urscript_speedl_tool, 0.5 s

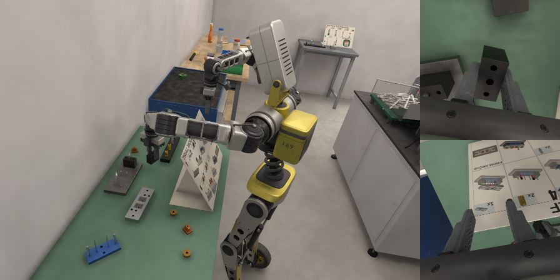R 48 608 1201, 0 100 0, -14 0 -99, 44. L -202 827 1080, 0 100 0, 86 0 -52, 30. Base. Camera 910, 5 55 83, 100 -9 0

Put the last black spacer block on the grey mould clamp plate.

speedl(in_tool([0.000, 0.000, 0.000, 0.00, 0.00, 0.00]), a=5) # right
rq_move(154) # right
speedl(in_tool([-0.103, -0.015, -0.040, 0.01, 0.01, 0.61]), a=5) # left
rq_move(210) # left
set_base([0.000, 0.000, 0.000])
